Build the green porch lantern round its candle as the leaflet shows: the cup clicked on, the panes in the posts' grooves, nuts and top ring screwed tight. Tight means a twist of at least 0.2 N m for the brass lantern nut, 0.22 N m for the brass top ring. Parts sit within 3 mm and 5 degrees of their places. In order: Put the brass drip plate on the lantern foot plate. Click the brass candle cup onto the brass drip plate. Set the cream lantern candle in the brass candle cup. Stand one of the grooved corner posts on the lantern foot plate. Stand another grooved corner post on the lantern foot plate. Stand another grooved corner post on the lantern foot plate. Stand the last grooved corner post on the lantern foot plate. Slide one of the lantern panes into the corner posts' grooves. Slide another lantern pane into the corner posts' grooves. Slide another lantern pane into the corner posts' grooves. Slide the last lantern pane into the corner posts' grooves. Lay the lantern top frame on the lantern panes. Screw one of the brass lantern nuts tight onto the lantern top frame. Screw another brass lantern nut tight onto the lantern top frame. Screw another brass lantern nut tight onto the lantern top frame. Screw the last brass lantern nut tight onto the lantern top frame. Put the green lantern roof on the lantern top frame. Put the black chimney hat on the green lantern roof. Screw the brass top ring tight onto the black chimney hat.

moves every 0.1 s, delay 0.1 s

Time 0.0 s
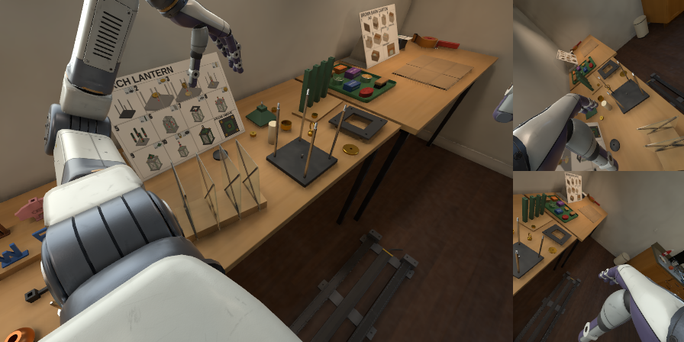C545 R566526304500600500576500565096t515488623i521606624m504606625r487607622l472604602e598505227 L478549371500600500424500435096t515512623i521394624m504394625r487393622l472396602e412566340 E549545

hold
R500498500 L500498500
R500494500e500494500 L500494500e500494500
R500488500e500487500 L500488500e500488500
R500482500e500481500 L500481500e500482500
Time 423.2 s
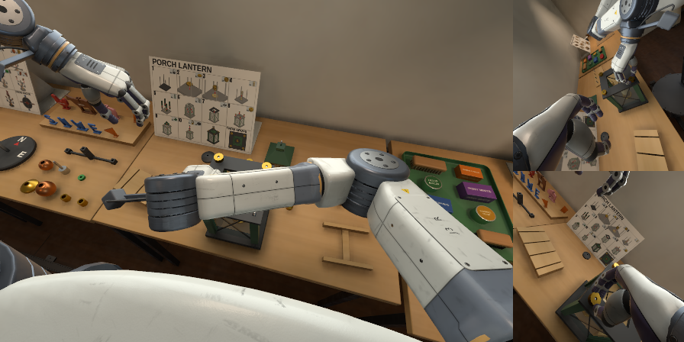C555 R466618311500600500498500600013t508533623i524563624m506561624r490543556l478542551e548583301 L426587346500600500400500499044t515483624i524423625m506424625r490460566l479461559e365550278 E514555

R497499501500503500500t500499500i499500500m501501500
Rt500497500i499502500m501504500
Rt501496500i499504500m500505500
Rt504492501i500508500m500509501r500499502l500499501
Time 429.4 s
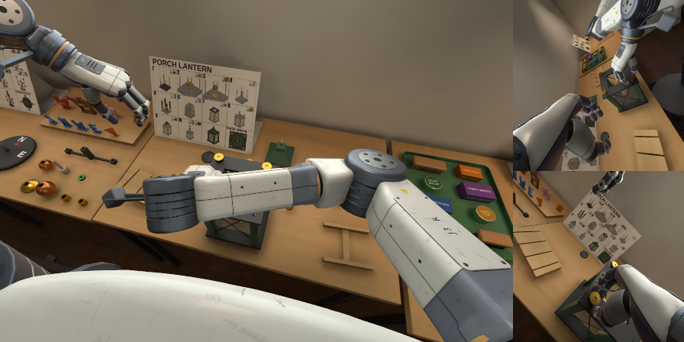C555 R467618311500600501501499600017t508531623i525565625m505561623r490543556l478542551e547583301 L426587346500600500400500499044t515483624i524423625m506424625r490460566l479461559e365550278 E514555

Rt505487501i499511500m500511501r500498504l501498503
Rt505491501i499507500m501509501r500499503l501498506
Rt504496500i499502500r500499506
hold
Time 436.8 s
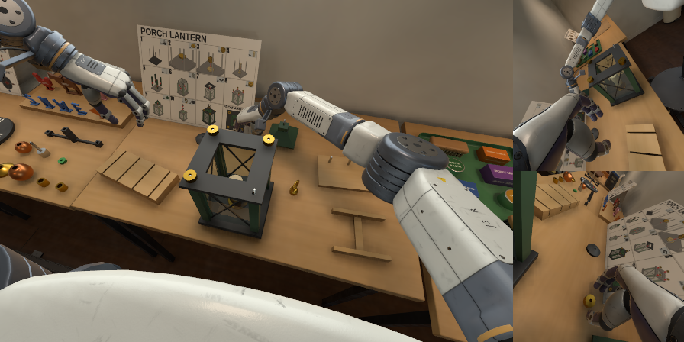C555 R493641380500600500412500548042t515518625i524575625m506575625r490540566l478540559e558578303 L426587346500600500400500499044t515483624i524423625m506424625r490460566l479461559e365550278 E514555

R500509500
R500504500
hold
hold
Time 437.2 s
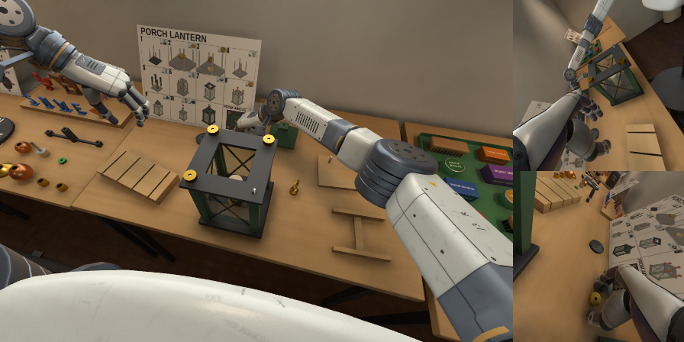C555 R493644380500600500412500548042t515518625i524575625m506575625r490540566l478540559e557579303 L426587346500600500400500499044t515483624i524423625m506424625r490460566l479461559e365550278 E514555

Rt500506500i500495500m500495500
hold
Rt500506500i500495500m500495500
Rt500506500i500495500m500495500
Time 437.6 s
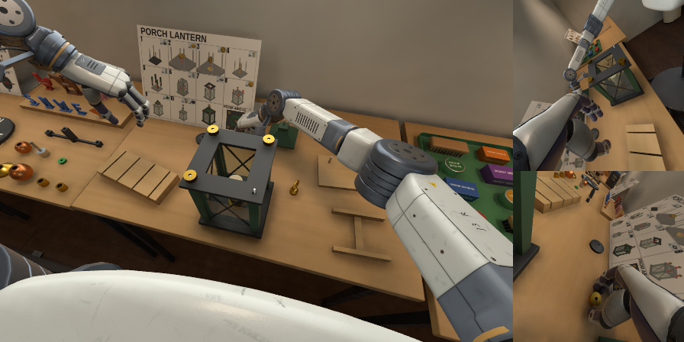C555 R493644380500600500412500548033t515523625i524571625m506571625r490540566l478540559e557579303 L426587346500600500400500499044t515483624i524423625m506424625r490460566l479461559e365550278 E514555

Rt500506500i500495500m500495500
Rt500506500i500495500m500495500
Rt500506500i500495500m500494500
Rt500506499i500495500m500495500
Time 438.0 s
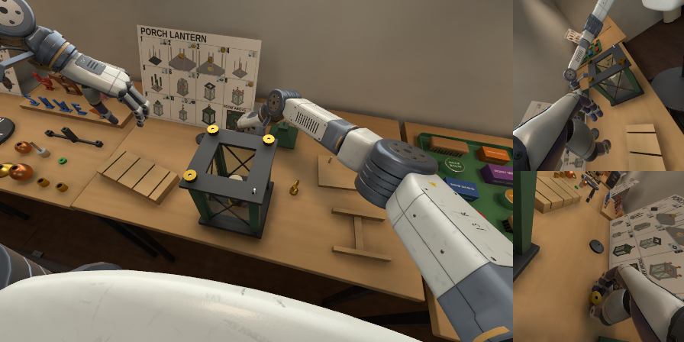C555 R493644380500600500412500548021t515529625i524565625m506565626r490540566l478540559e557579303 L426587346500600500400500499044t515483624i524423625m506424625r490460566l479461559e365550278 E514555

Rt500501499i499500500m500494500
Rt501505498i499498499m500498499
Rt501511497i499495498m500497498r500500499l500500499
Rt501516496i499493498m500496497r500500497l501500497
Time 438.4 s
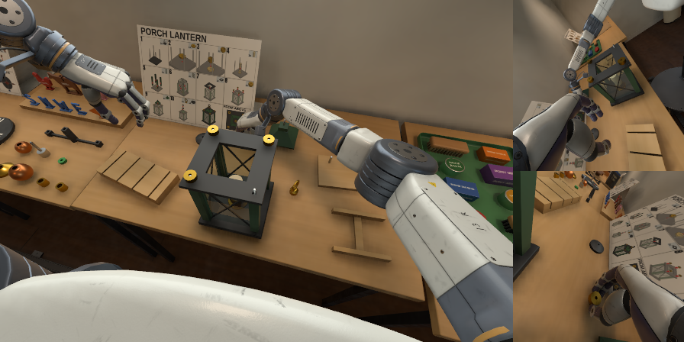C555 R493644380500600500412500548018t515529625i523565625m506562626r490540566l478540559e557579303 L426587346500600500400500499044t515483624i524423625m506424625r490460566l479461559e365550278 E514555

R500499500t501513497m500496498
R500495500r500500497
R500489500r500500497l501500498
R501483500l500500498
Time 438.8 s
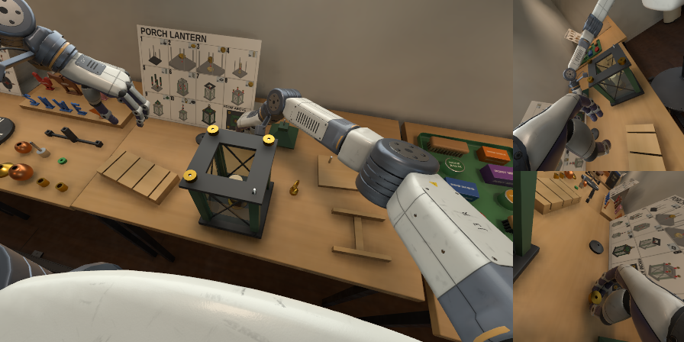C555 R493643380500600500412500548017t515531624i524565625m506562625r490540562l479540556e558579303 L426587346500600500400500499044t515483624i524423625m506424625r490460566l479461559e365550278 E514555

R500480500m500495498r500500497l500500498
R500486500t501512497r500501497l500500498
R499493500l500501498
R500499500t501513496i499492498r500501498l500501498
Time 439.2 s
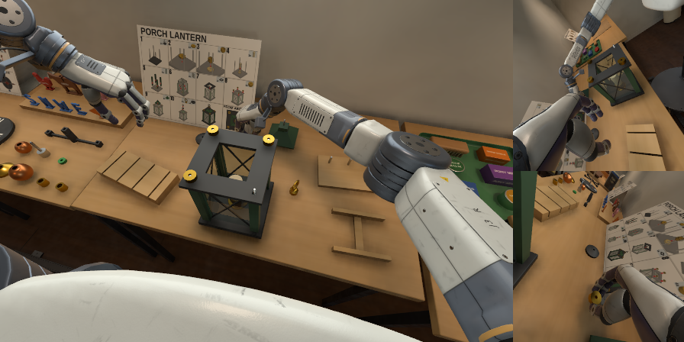C555 R493637380500600501412500548017t515531625i524565625m507562625r490541559l479540553e560576304 L426587346500600500400500499044t515483624i524423625m506424625r490460566l479461559e365550278 E514555

Rr500501498
Rl500501499
R500488498500498500500t502514496m499494498r500501499l500501499
R501467496500494500500e512482504
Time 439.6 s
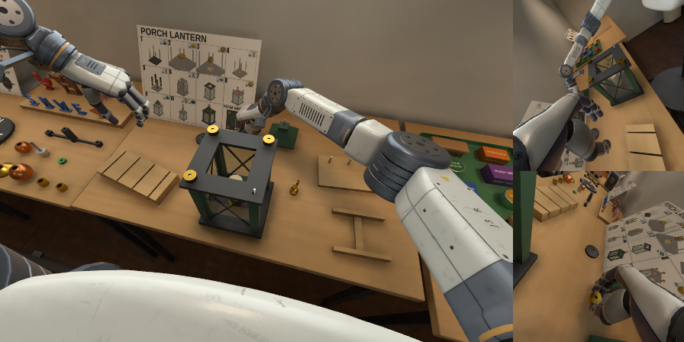C555 R493637380500600500412500548016t515532624i524564626m507562625r490542557l478541552e560576304 L426587346500600500400500499044t515483624i524423625m506424625r490460566l479461559e365550278 E514555

R503450491500491500500t502515496i499491498r499501499e519474505
R505445485500490500500e523475503
R507446478500489500500i499491497e526477501
R508449473499489500500e527477499
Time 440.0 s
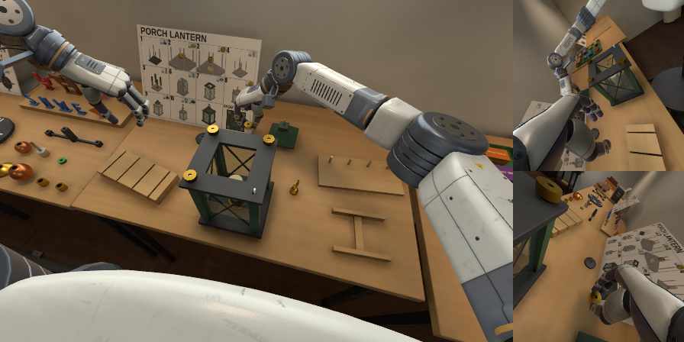C555 R494617375500600501407500536016t515532625i524565626m506562625r489543556l478542551e567567305 L426587346500600500400500499044t515483624i524423625m506424625r490460566l479461559e365550278 E514555

R508452469499489500500e527479497
R508453465499489500500e526480496
R507455462499489500500e527481493
R505457460499489500500e522481494
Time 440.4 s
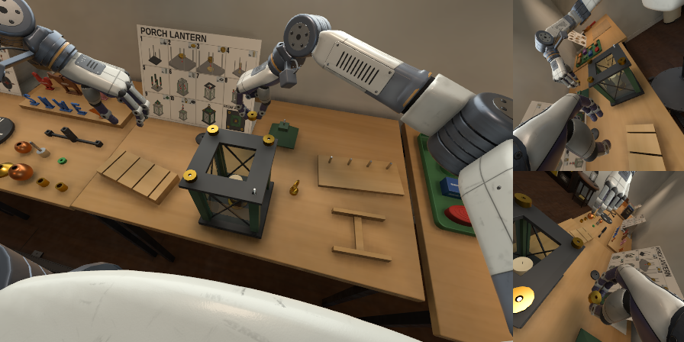C555 R497597362500600501402500521016t515532625i524564625m506562625r489543556l478542551e579558304 L426587346500600500400500499044t515483624i524423625m506424625r490460566l479461559e365550278 E514555

R502461457499489500500e519482494
R498465454499489500500
R496474450499489500500
R496484446499490500500
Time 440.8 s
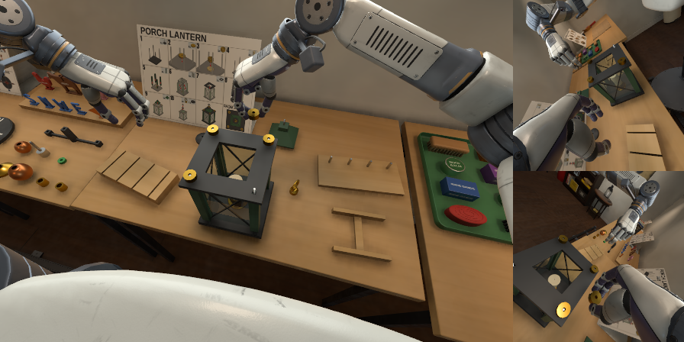C555 R498580341500600501400500504016t515532625i524564625m506561625r489543556l478542551e589550301 L426587346500600500400500499044t515483624i524423625m506424625r490460566l479461559e365550278 E514555

R498492443499490500500
R501498442499490500500e517501492
R503505442499492500500e518501491
R504512445499496500500e520503490
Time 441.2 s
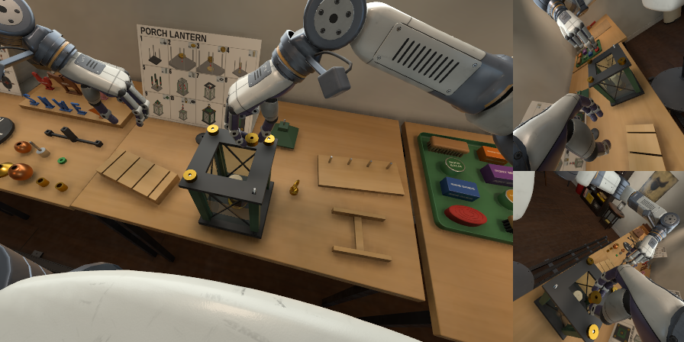C555 R497578320500600501400500492016t515532625i524564625m506561625r489543556l478542551e594550298 L426587346500600500400500499044t515483624i524423625m506424625r490460566l479461559e365550278 E514555

R504518455
R503523472
R501520487
R500511496
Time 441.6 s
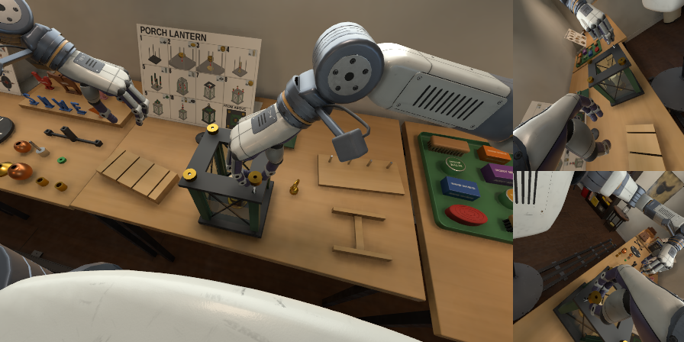C555 R499586305500600501401500490016t515532625i524564625m506561625r489543556l478542551e601552294 L426586346500600500400500499044t515483624i524423625m506424625r490460566l479461559e365550279 E514555

hold
hold
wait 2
R499500501
R498500502
